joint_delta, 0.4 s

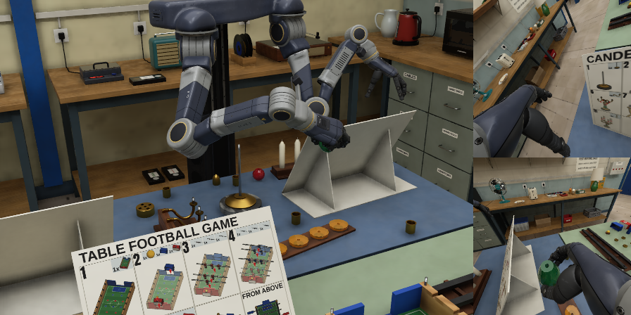R joints 47 50 -57 86 86 -80 2, 491 -103 270, -36 52 -77, 82 57 0, 44, tips 15 17 124, 24 75 125, 5 76 125, -10 42 56, -22 42 51. L joints -4 33 51 126 -12 -110 -30, 373 401 267, 0 0 -100, -88 -47 0, 96, tips 15 12 123, 21 -106 124, 4 -106 125, -13 -107 122, -28 -104 102. Torso joints 694. Base. Camera 1296 -1252 811, -66 65 -39, 71 70 -3

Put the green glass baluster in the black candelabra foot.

R524516519510533450488485t502525495i499488498m500488497r500500500l500500500 L500500500500500501500500 B500500500
